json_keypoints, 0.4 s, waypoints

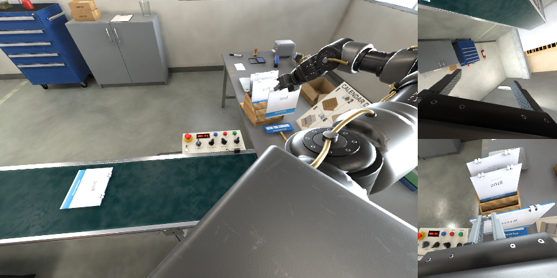R 353 -795 257, 56 -31 -77, -50 -87 -1, 18. L 586 222 384, 96 15 -22, -2 85 52, 110. Base. Head -46 49. Camera 104 -56 687, 46 -47 -75, -72 -70 0
{"right": {"points": [285.8, -757.9, 349.0, 362.1, -779.1, 256.9, 343.2, -811.8, 256.5]}, "left": {"points": [470.4, 203.2, 410.7, 584.9, 277.2, 418.0, 587.1, 166.2, 350.2]}, "base": [0.0, 0.0, 0.000], "head": [-0.801, 0.850]}

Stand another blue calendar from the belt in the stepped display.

{"right": {"points": [311.5, -778.8, 344.1, 385.7, -804.4, 252.8, 375.5, -821.6, 251.4]}, "left": {"points": [470.5, 203.2, 410.6, 585.0, 277.1, 417.9, 587.1, 166.2, 350.1]}}
